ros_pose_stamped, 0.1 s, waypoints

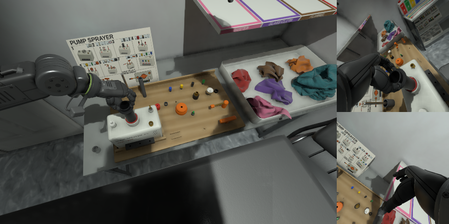R 518 -271 524, 0 0 -100, 100 0 0, 81, tips 13 -10 103, 18 89 104, 3 89 105, -11 90 102, -24 88 86. L 390 64 285, -1 -1 -100, -18 98 -1, 32, tips 12 -17 104, 20 -61 105, 5 -62 105, -9 -36 47, -18 -35 43. Base. Head -15 61. Camera 117 -17 682, 46 -13 -88, -26 -97 0
right_pose: {position: {x: 0.5178, y: -0.2711, z: 0.5244}, orientation: {x: -0.707, y: -0.707, z: 0.001, w: 0.001}}
right_gripper: {position: 0.0806}
right_thumb: {thumb_x: 0.0125, thumb_y: -0.0103, thumb_z: 0.1033}
right_index: {index_x: 0.0178, index_y: 0.0890, index_z: 0.1043}
right_middle: {middle_x: 0.0033, middle_y: 0.0895, middle_z: 0.1053}
right_ring: {ring_x: -0.0106, ring_y: 0.0899, ring_z: 0.1022}
right_little: {little_x: -0.0237, little_y: 0.0878, little_z: 0.0858}
left_pose: {position: {x: 0.3897, y: 0.0638, z: 0.2848}, orientation: {x: 0.089, y: -0.996, z: 0.005, w: 0.003}}
left_gripper: {position: 0.0319}
left_thumb: {thumb_x: 0.0122, thumb_y: -0.0171, thumb_z: 0.1043}
left_index: {index_x: 0.0199, index_y: -0.0609, index_z: 0.1053}
left_middle: {middle_x: 0.0053, middle_y: -0.0624, middle_z: 0.1047}
left_ring: {ring_x: -0.0089, ring_y: -0.0358, ring_z: 0.0472}
left_little: {little_x: -0.0182, little_y: -0.0349, little_z: 0.0426}
base: {forward: 0.0000, left: 0.0000, turn_left: 0.000}
head: {pan: -0.264, tilt: 1.068}

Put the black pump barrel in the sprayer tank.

right_pose: {position: {x: 0.5176, y: -0.2716, z: 0.5244}, orientation: {x: -0.707, y: -0.707, z: 0.000, w: 0.001}}
left_pose: {position: {x: 0.3898, y: 0.0635, z: 0.2331}, orientation: {x: 0.089, y: -0.996, z: 0.007, w: -0.003}}
left_gripper: {position: 0.0165}
left_thumb: {thumb_x: 0.0147, thumb_y: -0.0366, thumb_z: 0.0993}
left_index: {index_x: 0.0189, index_y: -0.0516, index_z: 0.1034}
left_middle: {middle_x: 0.0048, middle_y: -0.0540, middle_z: 0.1028}
left_ring: {ring_x: -0.0091, ring_y: -0.0361, ring_z: 0.0472}
left_little: {little_x: -0.0176, little_y: -0.0342, little_z: 0.0435}
base: {forward: -0.0003, left: 0.0001, turn_left: -0.001}
head: {pan: -0.256, tilt: 1.052}
